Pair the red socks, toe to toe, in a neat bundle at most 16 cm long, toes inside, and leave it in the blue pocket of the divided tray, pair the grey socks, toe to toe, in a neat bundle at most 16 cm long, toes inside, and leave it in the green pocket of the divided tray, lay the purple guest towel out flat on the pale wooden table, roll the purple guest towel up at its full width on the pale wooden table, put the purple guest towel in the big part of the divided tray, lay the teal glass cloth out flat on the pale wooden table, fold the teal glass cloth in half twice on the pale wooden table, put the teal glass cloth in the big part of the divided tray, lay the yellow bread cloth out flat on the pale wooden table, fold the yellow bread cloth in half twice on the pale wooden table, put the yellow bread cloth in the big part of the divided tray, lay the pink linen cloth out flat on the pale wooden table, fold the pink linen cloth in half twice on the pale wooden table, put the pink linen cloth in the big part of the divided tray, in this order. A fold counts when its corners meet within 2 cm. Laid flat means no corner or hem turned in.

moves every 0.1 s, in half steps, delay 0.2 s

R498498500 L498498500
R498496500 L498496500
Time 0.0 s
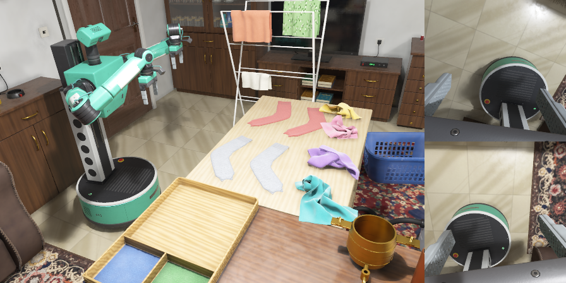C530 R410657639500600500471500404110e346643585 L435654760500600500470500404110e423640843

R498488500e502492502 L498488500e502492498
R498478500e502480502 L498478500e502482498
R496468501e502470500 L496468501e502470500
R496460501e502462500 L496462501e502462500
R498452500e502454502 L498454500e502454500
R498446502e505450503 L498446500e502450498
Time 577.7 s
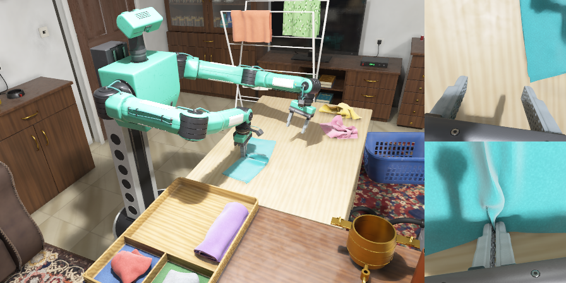C530 R520716585501600500452500412003e468633514 L583692599471595491426483565070e539650674

hold
hold
hold
R498496500500500500513
R498494500502500500525
R502492500
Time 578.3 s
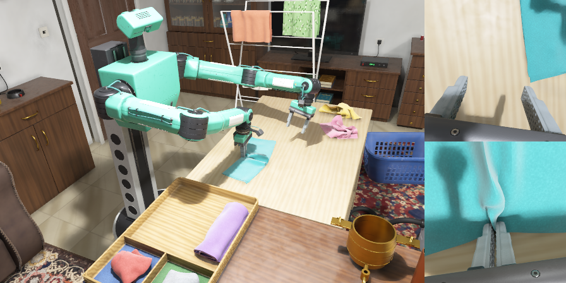C530 R520716585500600500452500412017e468633514 L583693599471595491426483565070e539650674

R507494494500502500500
R522494487
R533498481500500500503
R536500478
R533500481
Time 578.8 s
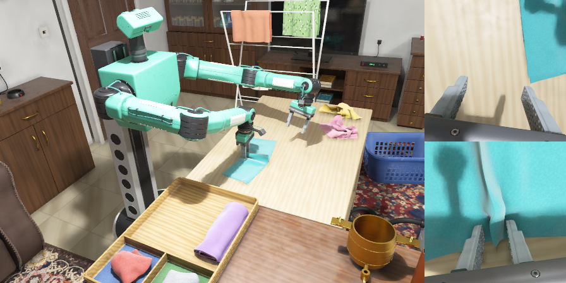C530 R524715583500600500452500412032e468633514 L583692599471595491426483565070e539650674

R527500484
R521500485
R514502489
R510500492
hold
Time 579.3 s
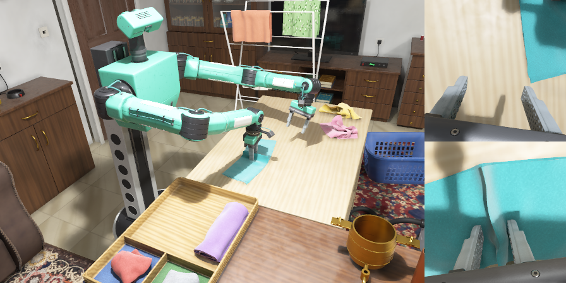C530 R531716579500600501452500412032e469634515 L583692599471595491426483565070e539650674

hold
hold
R497498497500500498490
R497496497500500498490
R495496497500500500490
R496496499500500500497
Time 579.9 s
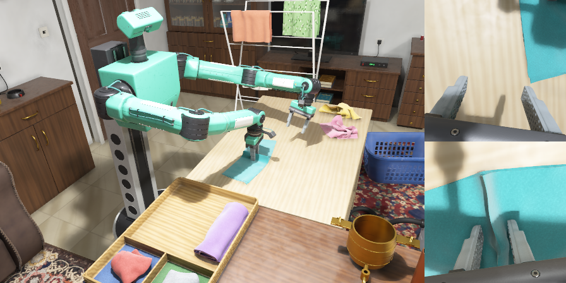C530 R532716578500600500452501412022e469634515 L583693599471595491426483565070e539650674

hold
hold
R498500498500500500492
hold
hold
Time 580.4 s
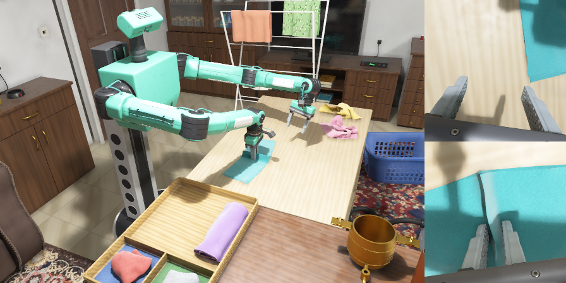C530 R532716578500600500452500412017e468634515 L583693599471595491426483565070e539650674

R498498500500500500503
R498498500500500500497
hold
hold
R498498498500500500503
